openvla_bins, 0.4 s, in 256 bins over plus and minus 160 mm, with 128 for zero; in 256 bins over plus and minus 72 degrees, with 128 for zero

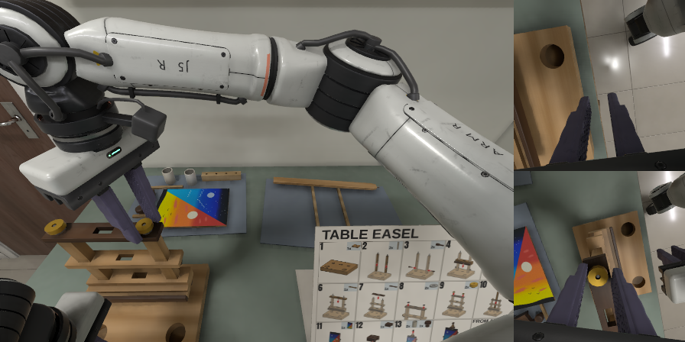R -188 89 348, -1 76 64, -37 60 -71, 32. L -241 333 345, 0 77 64, 0 64 -77, 24. Base. Head -20 40. Camera 1377, 0 -77 -64

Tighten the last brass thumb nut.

128 128 128 128 126 126 39 128 128 128 128 128 128 47 128 128 128 128 128
